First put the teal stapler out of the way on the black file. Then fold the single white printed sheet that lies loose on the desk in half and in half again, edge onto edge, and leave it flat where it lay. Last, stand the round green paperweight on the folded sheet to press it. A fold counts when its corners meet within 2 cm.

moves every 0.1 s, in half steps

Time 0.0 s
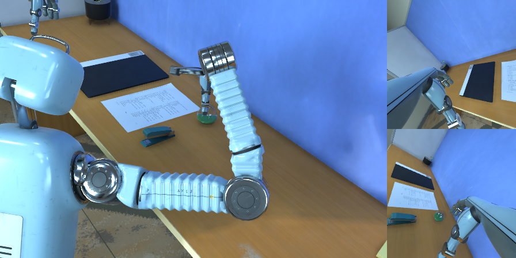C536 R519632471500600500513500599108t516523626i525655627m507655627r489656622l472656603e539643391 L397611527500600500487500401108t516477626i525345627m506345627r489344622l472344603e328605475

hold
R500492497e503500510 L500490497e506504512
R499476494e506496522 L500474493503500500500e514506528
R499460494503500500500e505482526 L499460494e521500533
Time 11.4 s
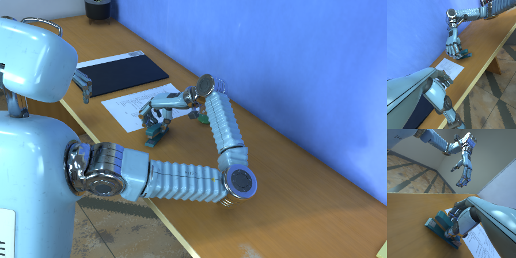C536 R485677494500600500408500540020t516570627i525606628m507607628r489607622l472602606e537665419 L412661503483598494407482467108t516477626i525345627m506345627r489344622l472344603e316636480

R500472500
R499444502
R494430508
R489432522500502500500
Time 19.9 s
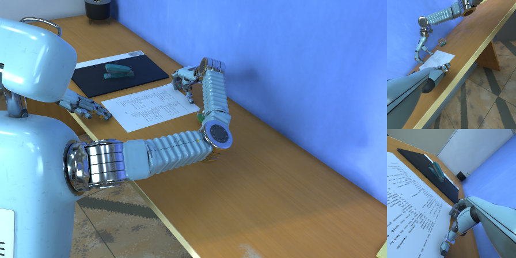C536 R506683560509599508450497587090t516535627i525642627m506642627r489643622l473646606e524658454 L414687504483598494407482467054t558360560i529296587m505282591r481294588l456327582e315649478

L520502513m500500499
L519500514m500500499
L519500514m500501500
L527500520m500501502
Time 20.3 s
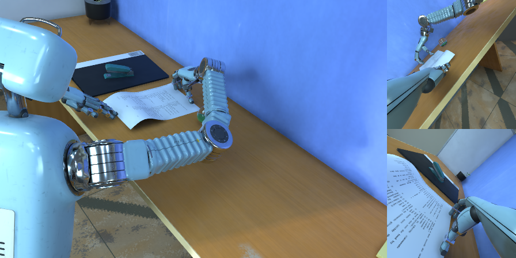C536 R506683560509599508450497587090t516535627i525642627m506642627r489643622l473646606e524658454 L419687507484598494407483467054t558360560i529296587m505281589r481294588l456327582e319651482

L535500523
L541502528m500501503
L545500531
L546502532
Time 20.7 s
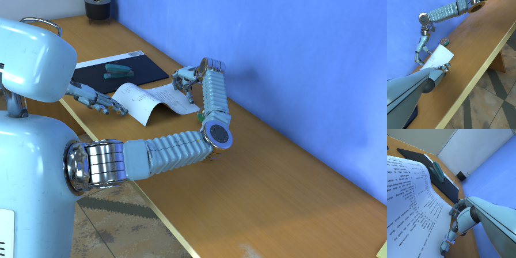C536 R506683560509599508450497587090t516535627i525642627m506642627r489643622l473646606e524658454 L427687513484598494407483467054t558359560i529296587m505281591r481294588l456327582e329653488

R504510498 L546502532
L546502532m499502502
L546502532
L546502532m499502503
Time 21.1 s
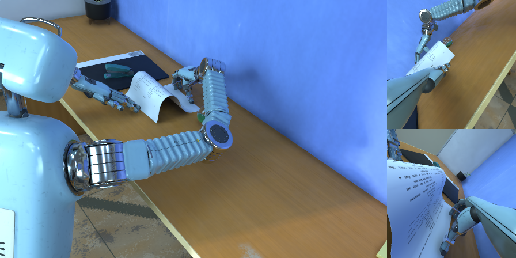C536 R507683560509599508450497587090t516535627i525642627m506642627r489643622l473646606e524658454 L438687520484599494407483467054t558359560i529296587m504282591r481294588l456327582e339654494

L545502531m500502504
L545502531
L546502532m500502504
L546502532e551490515
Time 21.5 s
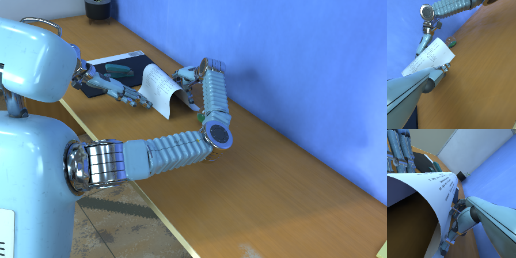C536 R507683560509599508450497587090t516535627i525642627m506642627r489643622l473646606e524658454 L448687527484599494407483467054t558359560i529296587m505282591r481294588l456327582e351654497

L546502532
L545502533
L546504532
L546502532
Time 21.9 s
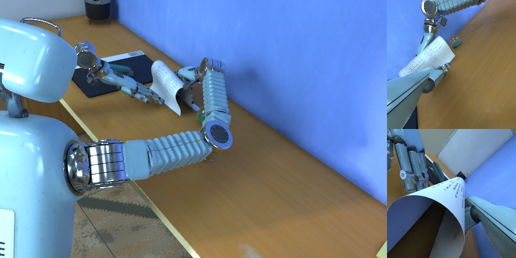C536 R507683560509599508450497587090t516535627i525642627m506642627r489643622l473646606e524658454 L456687533484599494407483467054t558359560i529296587m505282591r481294588l456327582e362652500

L545502531
L543502529
L537504525
L521504515
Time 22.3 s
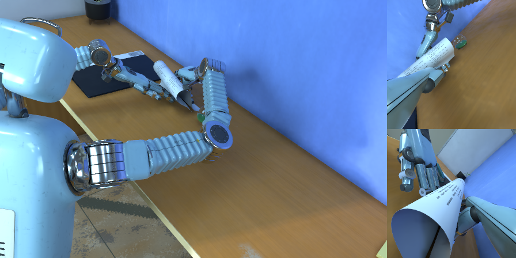C536 R507683560509599508450497587090t516535627i525642627m506642627r489643622l473646606e524658454 L467687540484599494407483467054t558359560i529296587m505282591r481294588l456327582e373651500

hold
hold
hold
Rt501500500
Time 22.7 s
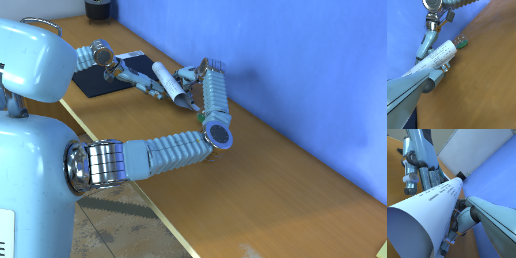C536 R507683560509599508450497587090t516536627i525642627m506642627r489643622l473646606e524658454 L468687541484599495407484467054t558359560i529296587m505282592r481294588l456327582e374651500

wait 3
Rt500501500 Lm499502503
Rt500501500
Rt499500500
Rt500499500 L489498494
L473492483
L457492471
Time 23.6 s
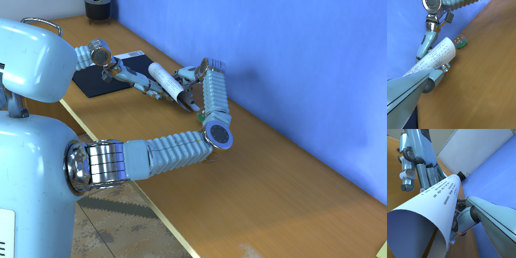C536 R507683560509599508450497587090t516536627i525642627m506642627r489643622l473646606e524658454 L465687539484599495407483467053t558359560i529296587m504283593r481294588l456327582e371651500

L446496462
L441498459m501499498
L437498458e428500489
L437500458e430498488
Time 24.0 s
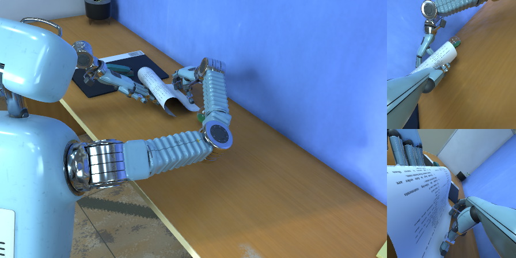C536 R507683560509599508450497587090t516535627i525642627m506642627r489643622l473646606e524658454 L453686530484599495407483467053t558359560i529296587m505283593r481294588l456327582e356652499

L439500458m500499499e432500484
L439500458
Rt500501500 L438498456
L438498456
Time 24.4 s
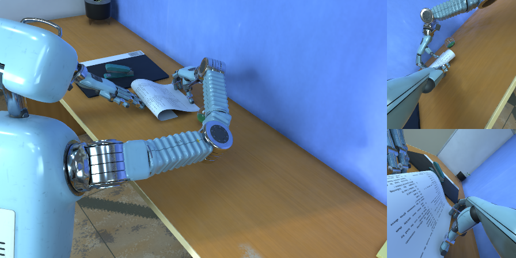C536 R507683560509599508450497587090t516535627i525642627m506642627r489643622l473646606e524658454 L439686521484599495407483467054t558359560i529296587m505282592r481294588l456327582e341653494

L439498458
R492512494 L439500458
R476512482 L438500456
R465510474 L439494458
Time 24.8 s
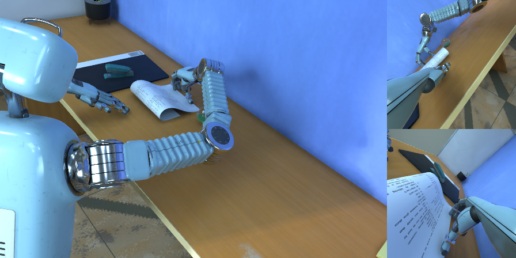C536 R506683559509599508450497587089t515536627i525642627m506642627r489643622l473646606e525659453 L427686513484599495407483467054t558359560i529296587m505282592r481294588l456327582e327652487

R461510471t502499500 L441484459
R463510473t503499500 L452460467
R463510473 L468432476
R473510480t503500500 L479422485
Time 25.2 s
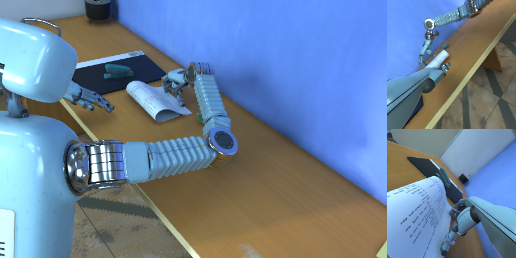C536 R498683554510599509450497587090t515536627i525642627m506642627r489643622l473646606e528660448 L416680505484599495407483467054t558359560i529296587m505282592r481294588l456327582e317645480

Rt503500500 L487432490
R497510498 L494454495
L497480498
hold
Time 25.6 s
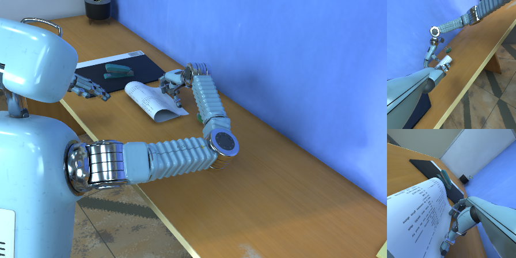C536 R495683552509599509450497587090t516536627i525642627m506642627r489643622l473646606e528660448 L413668503483598494407482467054t558359560i529296587m505282592r481294588l456327582e316640480

L500500500
hold
R508502506
R521490515t503500500
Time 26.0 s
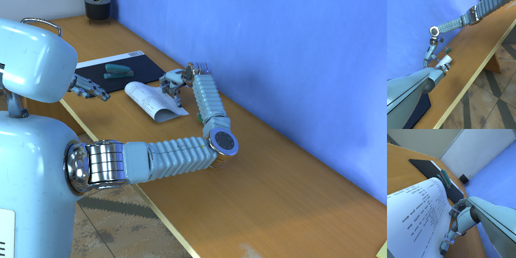C536 R496683553509599508450498587090t518536627i525642627m506642627r489643622l473646606e528660448 L413668503483598494407482467054t558359560i529296587m505282592r481294588l456327582e316640480

R540486527
R553490537t499499500
R545506531t498499500
R522522517
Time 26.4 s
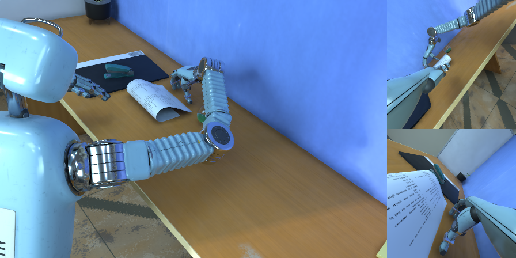C536 R506683560508599508450497586090t517535627i525642627m506642627r489643622l473646606e525658453 L413668503483598494407482467054t558359560i529296587m505282592r481294588l456327582e316640480

R506520505t499500500
hold
Rt499501500
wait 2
Rt499501500
Rt499502500
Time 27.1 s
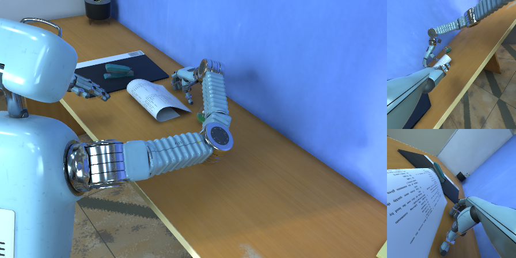C536 R506683560508599509450496587091t516535627i525642627m506642627r489643622l473646606e524659454 L413668503483598494407482467054t558359560i529296587m505282592r481294588l456327582e316640480

R500510497 L503498502
R487510488 L524490518e525494521
R471510479i500499501 L548480533
R463510473 L555478536
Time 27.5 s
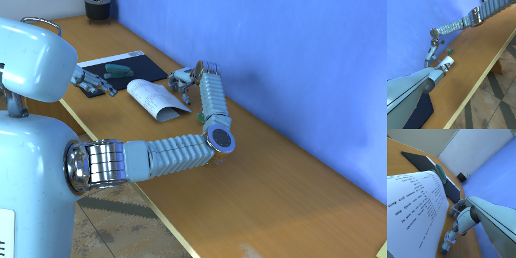C536 R502683557509599509450496587089t515537627i525643627m506642627r489643622l473646606e526659451 L420665508483598494407482467054t558359560i529296587m505282592r481294588l456327582e322639485

R460510470t501499500 L548482533
R457510471t502499500 L529488521
R457510471
R455510469t502499500i500498500
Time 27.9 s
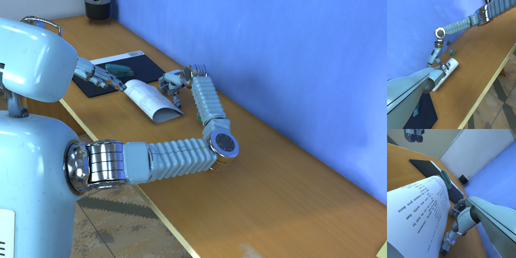C536 R494683551509599510450496587090t515536627i525643628m506642627r489643622l473646606e528660447 L425663511483598494407482467054t558359560i529296587m505282592r481294588l456327582e330639490

R455510469t502499500
R460510470t502499500
R466510472t503499500
R479510482e507498490
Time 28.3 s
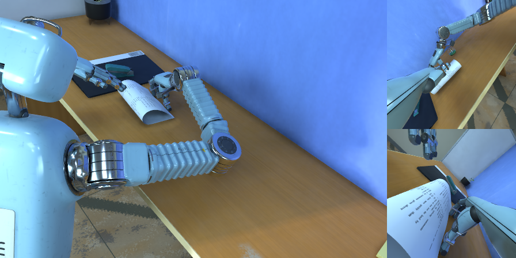C536 R486683546509599510450496587090t516535627i524642627m506642627r489643622l473646606e529661445 L425663511483598494407482467054t558359560i529296587m505282592r481294588l456327582e330639490

hold
Ri501500501
Rt502500500
hold
hold
Rt501500500i501500500
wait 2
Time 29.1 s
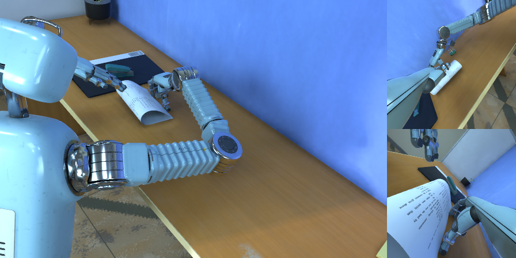C536 R486683546509599509450496587090t517535627i525642628m506642627r489643622l473646606e530660444 L425663511483598494407482467054t558359560i529296587m505282592r481294588l456327582e330639490

L519516514
L538534526
L530550520
L508556506
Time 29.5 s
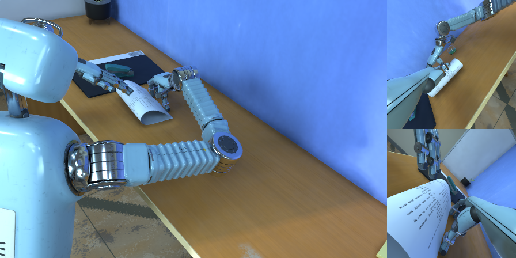C536 R486683546509599509450496587091t517535627i525642627m506642627r489643622l473646606e530660444 L431669515483598494407482467054t558359560i529296587m505282592r481294588l456327582e334643492

Rt500501500 L494558495
L487554490
L483550490
L483544490
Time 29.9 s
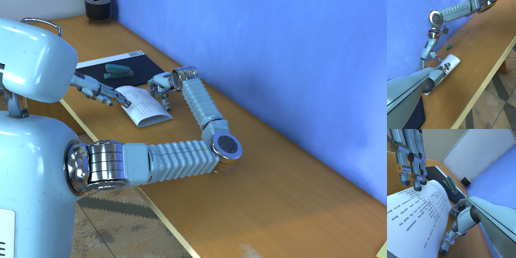C536 R485683546509599509450496587090t516536627i525642627m506642627r489643622l473646606e530660444 L428681514483598494407482467054t558359560i529296587m505282592r480294588l456327582e330649490

L490538493
L495530496
L498518499
L500502500
